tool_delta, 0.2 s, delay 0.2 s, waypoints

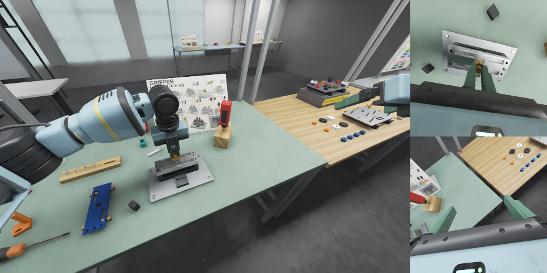R 423 173 326, 10 70 71, 99 0 -15, 110. L -113 373 348, 0 100 0, 93 0 37, 13. Base. Head 0 40. Camera 488, 0 64 76, 100 0 0

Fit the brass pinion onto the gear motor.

R500499500 L499500503500500500487 B500500500 E501500
